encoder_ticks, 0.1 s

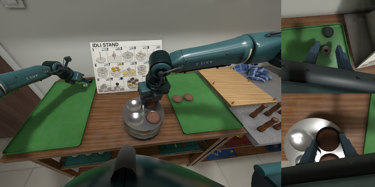R joints 107 32 -108 115 -93 72 73, 428 -85 123, 20 4 -98, 18 -98 0, 54. L joints 84 39 -100 56 -83 38 -5, 707 298 60, 58 -21 -79, -35 -94 0, 39. Torso joints 327. Base. Camera 111 -9 479, 72 -8 -69, -11 -99 0
3261,2412,822,3356,995,2871,2873,54,3009,2490,908,2686,1101,2486,1995,39,327,0,0,2048

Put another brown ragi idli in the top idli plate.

3257,2409,820,3352,993,2869,2872,52,3009,2490,908,2687,1101,2486,1995,39,327,0,0,2048
